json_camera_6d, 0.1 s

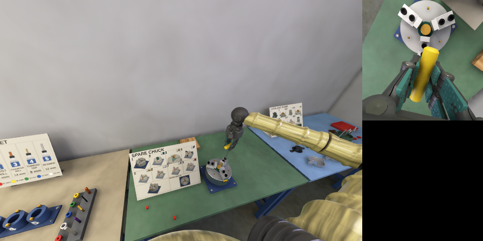R 314 161 780, 0 83 56, -57 -46 68, 20. Base. Camera 833, 0 -82 -57
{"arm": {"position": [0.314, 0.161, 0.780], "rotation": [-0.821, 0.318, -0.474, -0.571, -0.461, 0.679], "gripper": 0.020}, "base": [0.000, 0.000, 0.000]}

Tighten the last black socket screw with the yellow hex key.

{"arm": {"position": [0.314, 0.161, 0.780], "rotation": [-0.987, 0.086, -0.137, -0.162, -0.555, 0.816], "gripper": 0.000}, "base": [0.000, 0.000, 0.000]}
